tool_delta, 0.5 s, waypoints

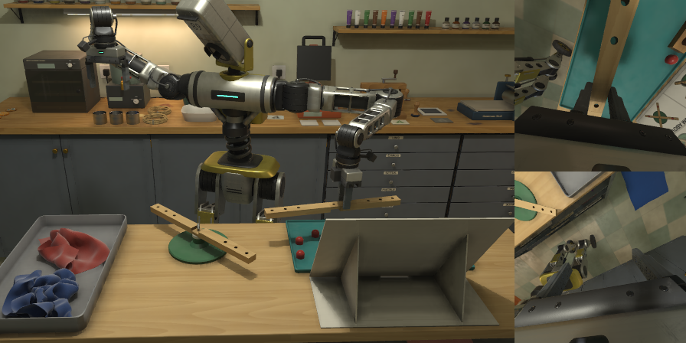R -470 353 1475, 0 100 0, -97 0 26, 110. L 268 641 1234, 1 100 0, 22 0 -98, 29. Base. Camera 761, 0 40 92, 100 -1 0

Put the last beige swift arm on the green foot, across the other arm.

R500500500 L334491478500499470471 B500500500
